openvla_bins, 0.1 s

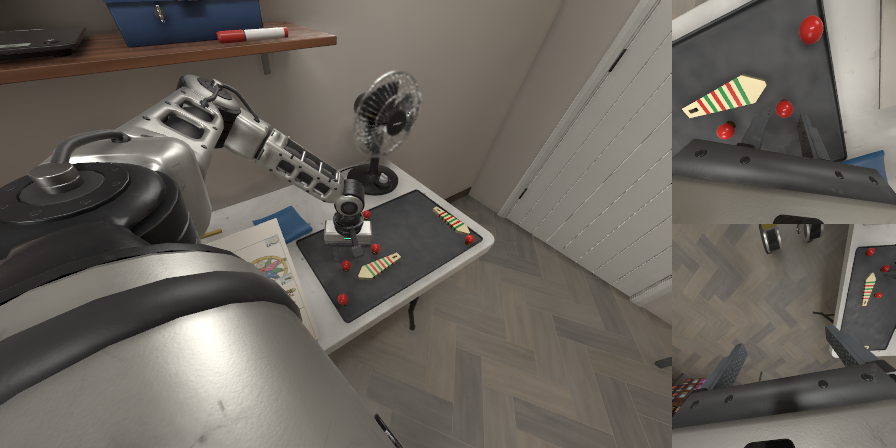R 338 47 130, 0 70 72, -66 -54 52, 110. L 29 91 650, 0 70 72, -100 -3 3, 40. Base. Head 49 46. Camera 1327, 0 -70 -72

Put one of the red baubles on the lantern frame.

128 128 128 128 128 128 255 127 129 130 128 128 128 93 128 128 128 128 128
